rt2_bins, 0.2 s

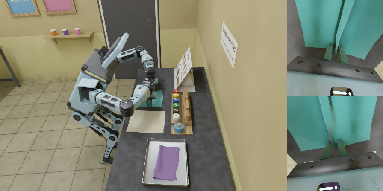R 500 -110 14, 0 0 -100, 100 0 0, 18. L 505 105 14, 0 0 -100, -100 0 0, 18. Base. Camera 707 -1500 1112, -14 80 -58, 99 12 -9

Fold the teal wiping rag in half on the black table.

0 128 128 128 128 128 129 229 128 129 128 128 128 128 228 128 128 128
